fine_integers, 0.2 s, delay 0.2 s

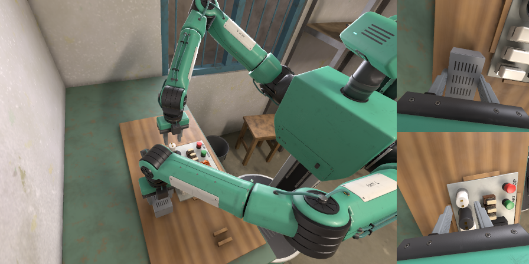R 516 -315 114, 0 0 -100, -99 14 0, 45. L 653 -132 74, -1 0 -100, -99 14 1, 58. Base. Camera 764 166 725, -43 -55 -71, -85 52 11
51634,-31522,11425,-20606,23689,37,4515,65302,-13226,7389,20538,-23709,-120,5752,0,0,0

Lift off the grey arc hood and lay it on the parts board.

51632,-31371,11471,-20598,23688,45,4515,66411,-13178,6661,20568,-23782,-7,5100,5,0,0
